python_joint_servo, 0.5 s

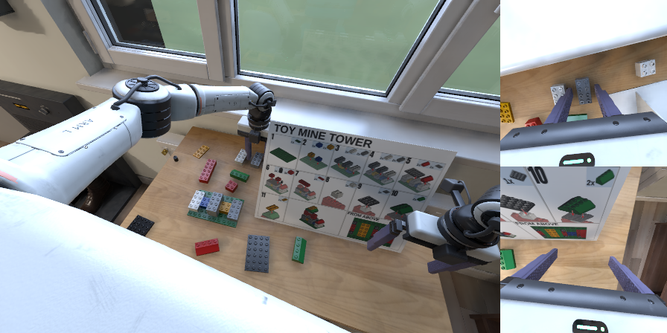R joints 66 60 -86 112 -107 80 -126, 398 -271 67, 0 0 -100, 0 -100 0, 128. L joints 76 17 -100 46 -90 71 31, 598 184 20, 0 0 -100, 1 -100 0, 54. Torso joints 394. Base. Head 22 52. Camera 140 28 590, 57 23 -79, 38 -93 0
right.servo_j([1.156, 1.041, -1.494, 1.963, -1.873, 1.391, -2.200])
right.gripper.move(0.128)
left.servo_j([1.330, 0.291, -1.747, 0.803, -1.568, 1.234, 0.536])
left.gripper.move(0.054)
torso.move(0.394)
base.move(0.000, 0.000, 0.000)
head.move(0.385, 0.909)

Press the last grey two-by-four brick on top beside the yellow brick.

left.servo_j([1.341, 0.304, -1.746, 0.825, -1.568, 1.242, 0.545])
left.gripper.move(0.019)
